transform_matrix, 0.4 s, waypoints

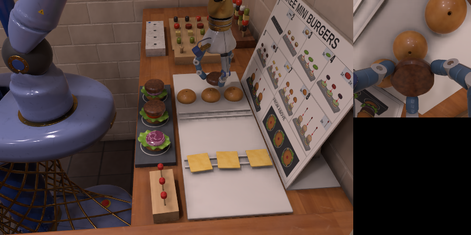R 526 127 968, 1 1 -100, -39 92 0, 53, tips 0 -34 147, 30 17 147, -30 17 146. Base. Camera 494 -612 1435, -9 76 -65, 99 10 -2
matrix: -0.920 -0.391 0.012 0.526 -0.391 0.920 0.005 0.127 -0.013 0.000 -1.000 0.968; gripper: 0.053; thumb: 0.000 -0.034 0.147; index: 0.030 0.017 0.147; middle: -0.030 0.017 0.146
base: 0.000 0.000 0.000

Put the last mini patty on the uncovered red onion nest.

matrix: -1.000 0.030 0.001 0.445 0.030 1.000 0.000 -0.008 -0.001 0.000 -1.000 0.982; gripper: 0.039; thumb: 0.000 -0.030 0.145; index: 0.025 0.015 0.145; middle: -0.027 0.014 0.145
